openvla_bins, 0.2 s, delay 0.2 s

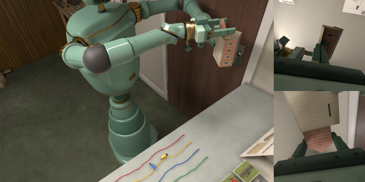R 327 -236 682, 99 -11 -8, -2 -68 73, 71. L 328 -200 793, 0 69 -73, 99 -9 -9, 1. Base. Camera 1737, -13 -72 -68

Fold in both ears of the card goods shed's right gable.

128 128 127 128 128 128 164 128 128 128 128 128 128 0 128 128 128
